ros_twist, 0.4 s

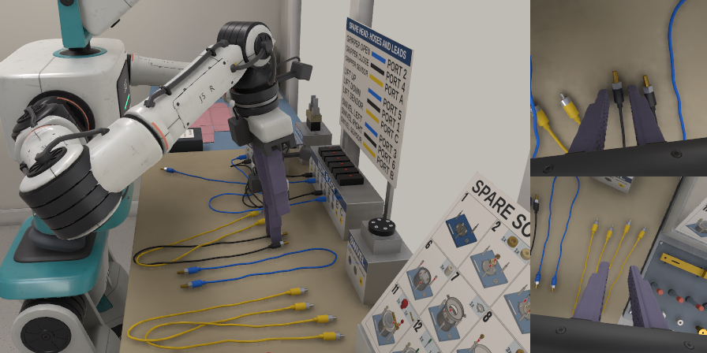R 404 -349 1102, 19 5 -98, 25 -97 0, 27. L 454 -47 855, 8 1 -100, 14 -99 0, 27. Base. Camera 270 -1066 1497, 14 89 -43, 99 -15 1

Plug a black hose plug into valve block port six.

right_twist: {linear: {x: 0.000, y: 0.000, z: 0.000}, angular: {x: 0.00, y: 0.00, z: 0.00}}
right_gripper: {position: 0.027}
left_twist: {linear: {x: -0.002, y: 0.000, z: -0.003}, angular: {x: 0.00, y: 0.00, z: 0.00}}
left_gripper: {position: 0.000}
cmd_vel: {linear: {x: 0.000, y: 0.000}, angular: {z: 0.000}}
